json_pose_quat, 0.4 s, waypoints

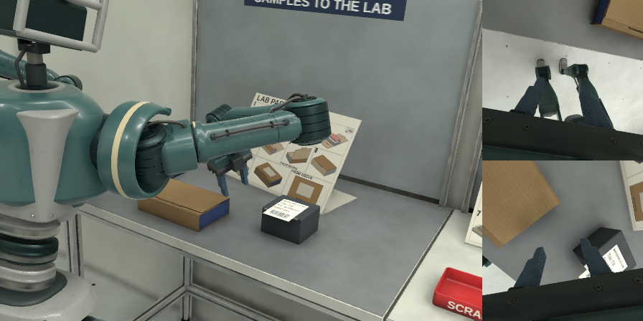R 455 -246 124, 34 -8 -94, 78 -53 33, 55. L 341 142 149, -5 -25 -97, -20 -95 25, 55. Base. Camera -746 -704 665, 88 33 -34, 36 -93 6
{"right": {"position": [0.455, -0.246, 0.124], "rotation": [0.117, 0.865, 0.469, 0.131], "gripper": 0.055}, "left": {"position": [0.341, 0.142, 0.149], "rotation": [0.127, 0.986, -0.103, -0.014], "gripper": 0.055}, "base": [0.000, 0.000, 0.000]}

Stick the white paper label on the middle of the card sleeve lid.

{"right": {"position": [0.395, -0.373, 0.113], "rotation": [0.235, 0.743, 0.599, 0.186]}, "left": {"position": [0.342, 0.141, 0.148], "rotation": [0.123, 0.987, -0.103, -0.015]}}
